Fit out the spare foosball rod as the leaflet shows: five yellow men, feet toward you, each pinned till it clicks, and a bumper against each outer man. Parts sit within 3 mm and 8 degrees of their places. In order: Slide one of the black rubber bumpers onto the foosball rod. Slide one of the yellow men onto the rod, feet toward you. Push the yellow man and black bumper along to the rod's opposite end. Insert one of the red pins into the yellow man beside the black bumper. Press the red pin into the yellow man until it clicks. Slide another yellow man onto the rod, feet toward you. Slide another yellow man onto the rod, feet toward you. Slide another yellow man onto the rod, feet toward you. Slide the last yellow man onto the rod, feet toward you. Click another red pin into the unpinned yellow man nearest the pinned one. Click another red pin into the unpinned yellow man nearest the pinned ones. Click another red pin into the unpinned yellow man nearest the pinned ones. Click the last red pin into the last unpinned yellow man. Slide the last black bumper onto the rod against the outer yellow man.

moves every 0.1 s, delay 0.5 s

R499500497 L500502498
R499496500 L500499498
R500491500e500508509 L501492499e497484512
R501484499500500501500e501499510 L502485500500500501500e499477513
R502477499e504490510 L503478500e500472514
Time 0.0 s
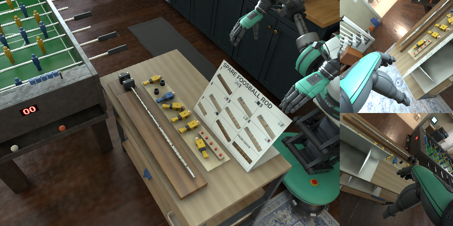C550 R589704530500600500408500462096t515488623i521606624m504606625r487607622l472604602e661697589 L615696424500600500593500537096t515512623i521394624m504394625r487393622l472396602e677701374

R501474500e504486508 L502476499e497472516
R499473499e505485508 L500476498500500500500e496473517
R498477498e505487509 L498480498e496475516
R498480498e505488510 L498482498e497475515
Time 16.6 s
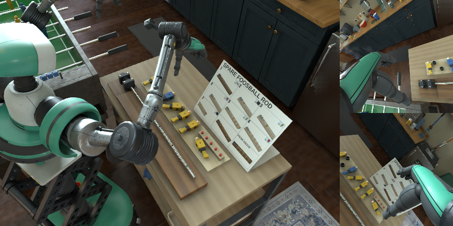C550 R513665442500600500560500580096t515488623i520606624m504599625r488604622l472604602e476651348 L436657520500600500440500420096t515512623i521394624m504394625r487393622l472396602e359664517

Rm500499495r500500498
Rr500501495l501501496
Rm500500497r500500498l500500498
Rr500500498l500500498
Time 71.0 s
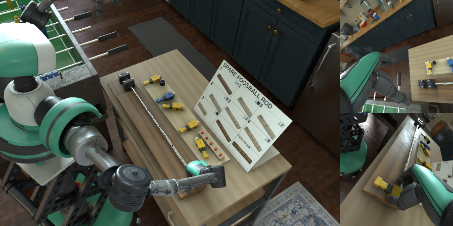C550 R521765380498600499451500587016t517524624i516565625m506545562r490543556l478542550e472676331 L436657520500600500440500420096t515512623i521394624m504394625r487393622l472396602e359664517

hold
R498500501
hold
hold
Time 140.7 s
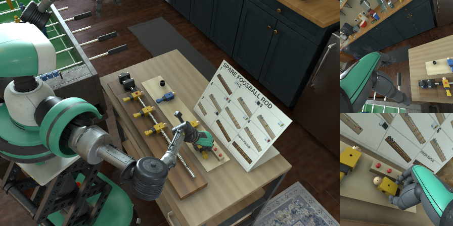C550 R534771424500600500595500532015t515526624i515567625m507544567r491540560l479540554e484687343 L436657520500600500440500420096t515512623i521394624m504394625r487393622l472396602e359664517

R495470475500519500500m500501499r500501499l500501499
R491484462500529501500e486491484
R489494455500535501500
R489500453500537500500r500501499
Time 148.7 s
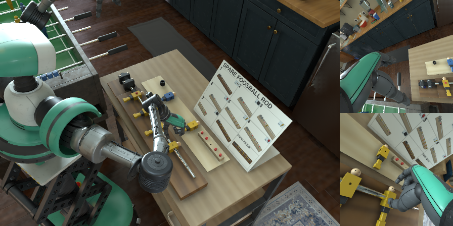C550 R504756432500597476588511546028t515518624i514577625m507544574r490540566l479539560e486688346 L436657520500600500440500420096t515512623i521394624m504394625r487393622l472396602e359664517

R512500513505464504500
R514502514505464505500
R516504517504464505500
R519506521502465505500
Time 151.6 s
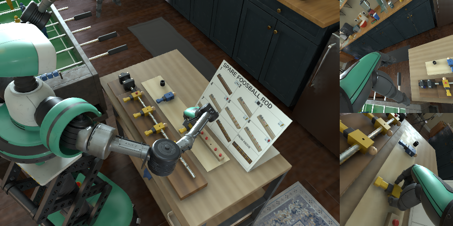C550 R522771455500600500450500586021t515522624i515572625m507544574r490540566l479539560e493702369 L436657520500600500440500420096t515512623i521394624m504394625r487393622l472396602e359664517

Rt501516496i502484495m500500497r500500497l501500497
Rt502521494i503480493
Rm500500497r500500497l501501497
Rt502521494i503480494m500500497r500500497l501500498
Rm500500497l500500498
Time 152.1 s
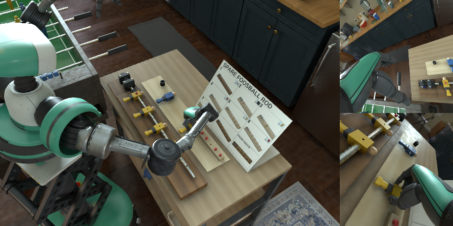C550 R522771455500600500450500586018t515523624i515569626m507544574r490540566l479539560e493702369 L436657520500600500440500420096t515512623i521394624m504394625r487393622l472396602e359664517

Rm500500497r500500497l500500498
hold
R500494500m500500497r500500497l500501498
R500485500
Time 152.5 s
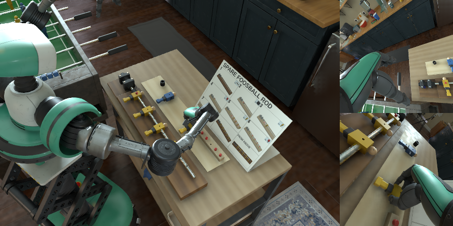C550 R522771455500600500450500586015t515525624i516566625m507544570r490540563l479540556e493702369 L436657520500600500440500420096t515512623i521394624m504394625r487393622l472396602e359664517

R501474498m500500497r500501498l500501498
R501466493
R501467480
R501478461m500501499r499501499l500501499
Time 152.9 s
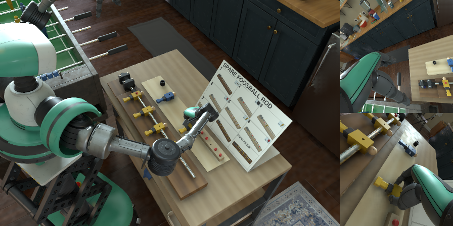C550 R522771455500600500450500586015t515525624i515567625m507544567r490540560l479540554e493701369 L436657520500600500440500420096t515512623i521394624m504394625r487393622l472396602e359664517

R501489445
R501496437
R500499435r500501499
R499501436
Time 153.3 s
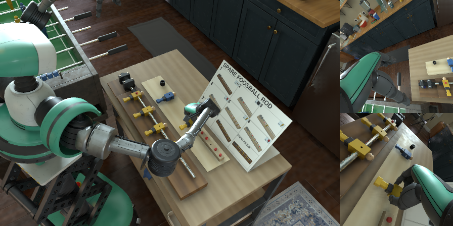C550 R523760453500600500450500586015t515525624i515567625m507544564r491541557l479541552e493697364 L436657520500600500440500420096t515512623i521394624m504394625r487393622l472396602e359664517

R500502437
R501501438e478483474
R501501436500501501500
R500501435
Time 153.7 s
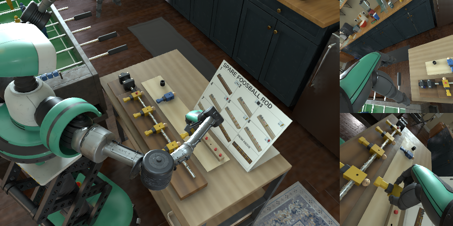C550 R523755425501600500450500586016t515525624i515567625m507545563r490542556l478542551e485688346 L436657519500600500440500420096t515512623i521394624m504394625r487393622l472396602e359664517

R498505440
R497510452
R497514468
R497516486
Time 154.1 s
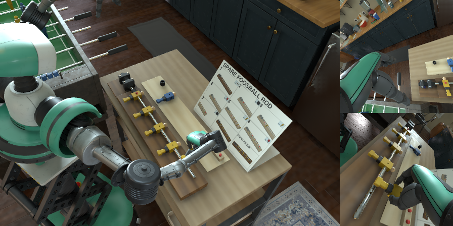C550 R523756402500600500450500586016t515525624i515567625m507545563r490543556l478542551e476679334 L436657520500600500440500420096t515512623i521394624m504394625r487393622l472396602e359664517

R498514497
hold
hold
hold
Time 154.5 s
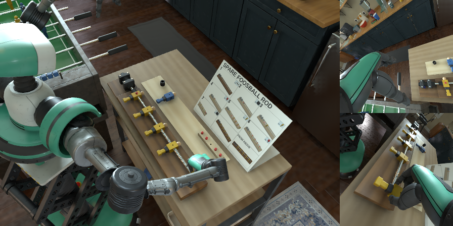C550 R522759379500600501451499587016t515525624i515566625m507545563r490543556l478542551e470676329 L436657519500600500440500420096t515512623i521394624m504394625r487393622l472396602e359664517

hold
hold
hold
R500499501
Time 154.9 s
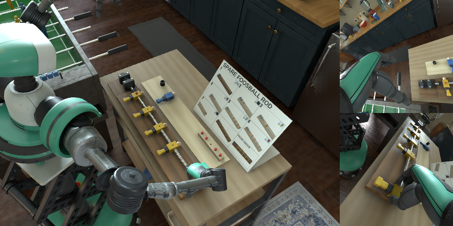C550 R522763377500600500450500587016t515525624i515567625m507545563r490543556l478542551e470676329 L436657520500600500440500420096t515512623i521394624m504394625r487393622l472396602e359664517

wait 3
R500501500
R500504501500499499500
R500505502
R499503503
R498501503
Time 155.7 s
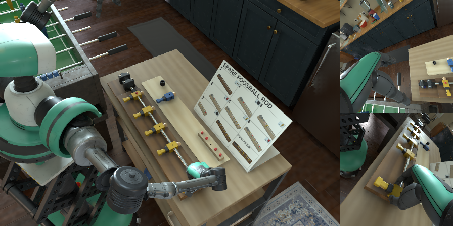C550 R522763377500600500450500587016t515525624i515567625m507545563r490543556l478542551e470676329 L436657520500600500440500420096t515512623i521394624m504394625r487393622l472396602e359664517

R497500503
R497500504
R498500504
R498500504
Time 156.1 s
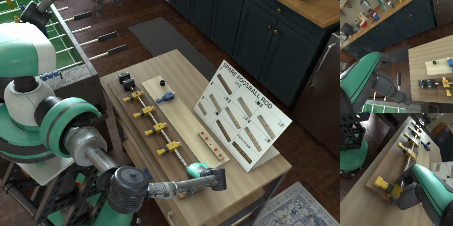C550 R522765378501600500450500586016t515525624i515567625m507545563r490543556l478542551e471677330 L436657520500600500440500420096t515512623i521394624m504394625r487393622l472396602e359664517

R497501504
R497501504
R497500504
R497500504
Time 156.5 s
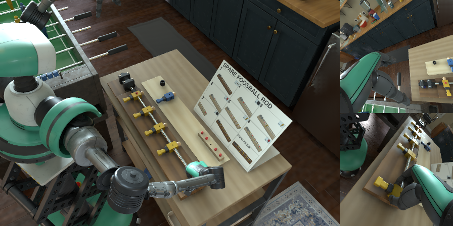C550 R521765379501600500450500586016t515525624i515566625m507545563r490543556l478542551e471677330 L436657520500600500440500420096t515512623i521394624m504394625r487393622l472396602e359664517

R497500503
R497500503
hold
hold
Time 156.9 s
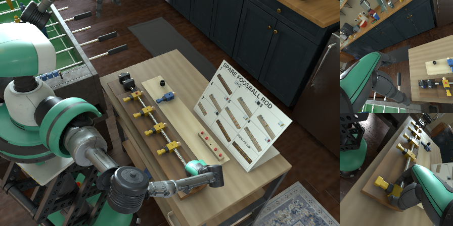C550 R520765381501600500450500586016t515525624i515566625m507545563r490543556l478542551e471677330 L436657520500600500440500420096t515512623i521394624m504394625r487393622l472396602e359664517

hold
Rt502513497i502488497
Rt500502500i500498500
Rt500499500i500501500
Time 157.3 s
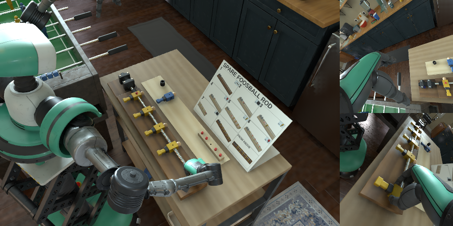C550 R519765382501600500450500586016t515525624i515566625m507545563r490543556l478542551e471677330 L436657520500600500440500420096t515512623i521394624m504394625r487393622l472396602e359664517

Rt500499500i500501500
Rt500499500i500502500
Rt500498500i500502500
Rt500494500i500507500m500499503r500499502l500499502
Rm500499506r500499504l500499503
Rr500497505l501498506
Rm499500506r500499506l500499504
R499500503t501500500m499500506l500500503
R495500508500499500500r500501503l500500502
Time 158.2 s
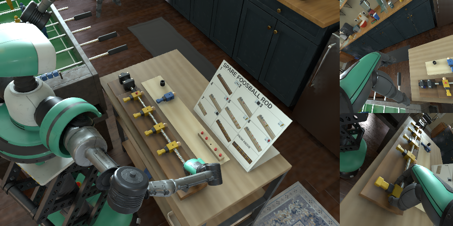C550 R519765382500600500450500586022t514521624i515571625m507545563r490542556l478542551e471677330 L436657520500600500440500420096t515512623i521394624m504394625r487393622l472396602e359664517

R491500515500498500500m500500502r500500502
R487499522500497500500m500500501r500500502
R485499525500497500500l500500501
R487499522500498500500
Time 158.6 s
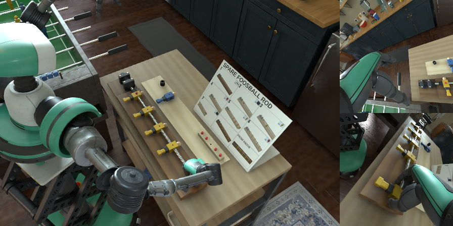C550 R519765383501600500450500586028t515517624i515576625m506544572r490540563l478540557e471677330 L436657520500600500440500420096t515512623i521394624m504394625r487393622l472396602e359664517

R491499515500498500500
R494499510l501499501
R496500506
hold
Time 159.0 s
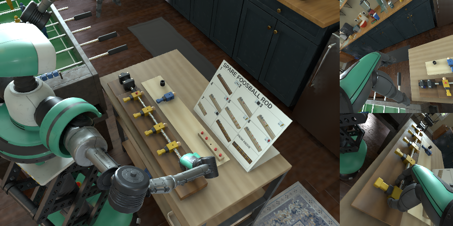C550 R514765391501600500446500584028t515517624i515576625m506544574r490540566l478540558e472677330 L436657520500600500440500420096t515512623i521394624m504394625r487393622l472396602e359664517

hold
R500499500
hold
R500495499
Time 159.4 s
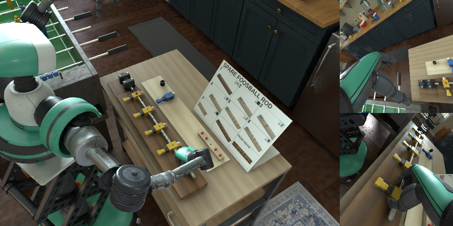C550 R511765396501600500445500583028t515517624i515576625m506544574r490540566l479539560e472677331 L436657520500600500440500420096t515512623i521394624m504394625r487393622l472396602e359664517

R501485498
R502478498
R502477498
R501482498
R500491499
hold
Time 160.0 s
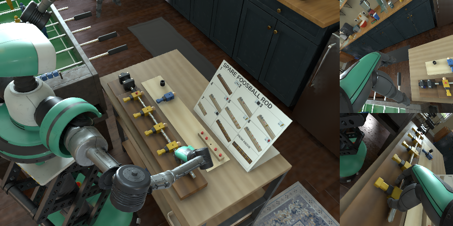C550 R511764396501600500445500583028t515517624i515576625m506544574r490540566l479539560e471676330 L436657520500600500440500420096t515512623i521394624m504394625r487393622l472396602e359664517

hold
hold
Rt500498501i500503501
R500499500t500490501i500512501
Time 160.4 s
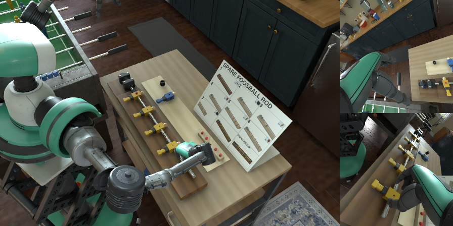C550 R512755395501600500445500584028t515517624i515576625m506544574r490540566l479539560e469674329 L436657520500600500440500420096t515512623i521394624m504394625r487393622l472396602e359664517

Rt500480500i500520500
Rt500477499i500521499
Rt500481498i501517497
hold
Rt500496499
hold
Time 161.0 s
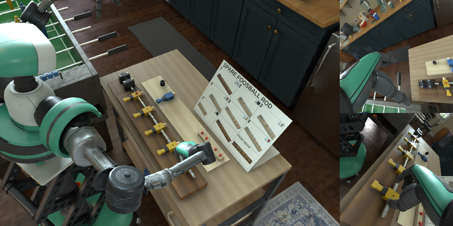C550 R512755395501600500445500584038t515511625i515584627m506544574r490540566l479539560e469674329 L436657520500600500440500420096t515512623i521394624m504394625r487393622l472396602e359664517

hold
hold
hold
hold
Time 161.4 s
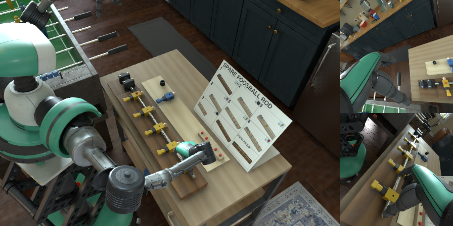C550 R512755395501600500445500584070t515489623i516605624m506544574r490540566l479539560e469674329 L436657520500600500440500420096t515512623i521394624m504394625r487393622l472396602e359664517

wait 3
R504500509501505499500t500501500i499497501
R509500519502511497500t500506501i499487502
R516501533503519495500t500511501i500482496
R522502544503526493500t500513500
R524502550502529491500t500512495i500490487
R524502551502529490500t500512489i501489486
R522504549502527491500t500512484i501489490
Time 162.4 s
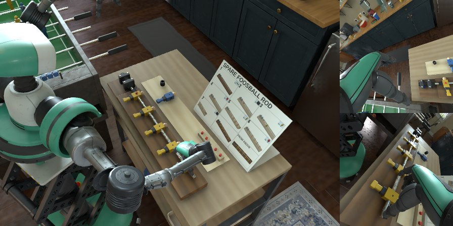C550 R513755398502600501449500586070t515489623i515603624m506544574r490540566l479539560e470675329 L436657520500600500440500420096t515512623i521394624m504394625r487393622l472396602e359664517

R521506547501524492500t501511487i502490495
R521509544501520492500t501512493i501494499
R521512540501516493500t501510498i500495500
R517513531500511495500t501509499i500495500
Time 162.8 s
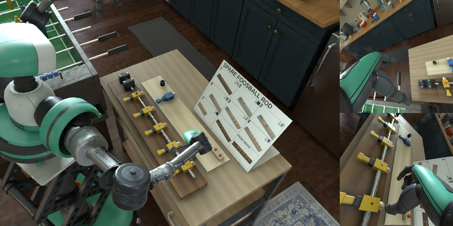C550 R523756417513599501485501599043t515505622i515582615m506544574r490540566l479539560e476677334 L436657520500600500440500420096t515512623i521394624m504394625r487393622l472396602e359664517

R512510522500507497500t500499499i500498499
R506506512t499495500i500499500
Rt500499500i500499500
Rt501503500
